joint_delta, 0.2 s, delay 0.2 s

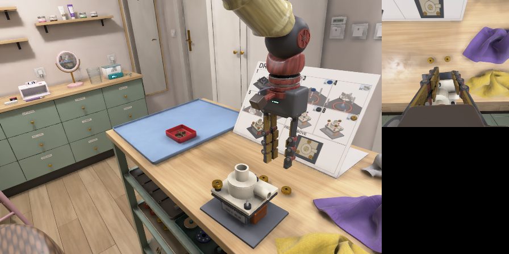R joints 9 26 27 76 1 50 -7, 677 -98 125, 0 1 -100, -4 -100 -1, 35. Torso joints 255. Camera 209 -385 466, 54 73 -42, 77 -63 -11

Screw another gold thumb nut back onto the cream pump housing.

R506573512457497455376500
